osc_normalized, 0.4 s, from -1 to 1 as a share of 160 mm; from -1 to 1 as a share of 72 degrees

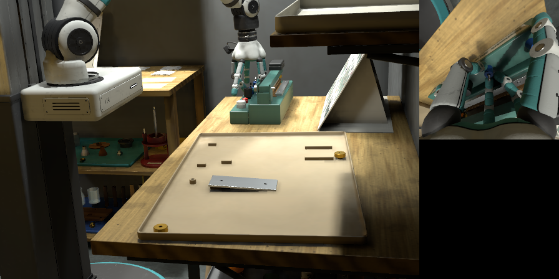R 442 438 62, 4 -1 -100, 100 -1 4, 20, tips 0 -19 147, 99 -32 139, 11 14 146, -10 14 146, -103 -33 138. Base. Camera 762 -1355 438, -24 93 -29, 97 23 -6

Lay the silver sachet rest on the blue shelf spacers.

[0.003, 0.000, 0.124, 0.000, 0.000, 0.000, 0.71, 0.000, 0.000, 0.000, 0.000, 0.000, 0.000, 0.000, 0.000, 0.000, -0.005, 0.010, 0.004, 0.000, 0.000, 0.000, 0.000, 0.000, 0.000]
